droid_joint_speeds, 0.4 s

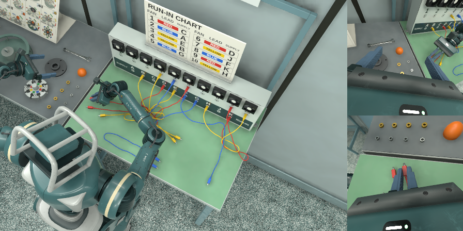R joints 71 -2 -79 65 -78 62 -54, 437 205 43, -24 66 -71, 94 34 1, 11. L joints 79 111 -75 120 -60 38 -29, 416 413 210, 75 -39 -53, -46 -89 0, 110. Torso joints 362. Base. Camera -130 -476 1593, 39 16 -90, 47 -88 4

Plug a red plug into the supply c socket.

[0.27, 0.44, -0.09, 0.77, -0.43, -0.37, 1.31, 1.00, 0.00, 0.00, 0.00, 0.00, 0.00, 0.00, 0.00, 0.00, 0.000, 0.000, 0.000, 0.000]
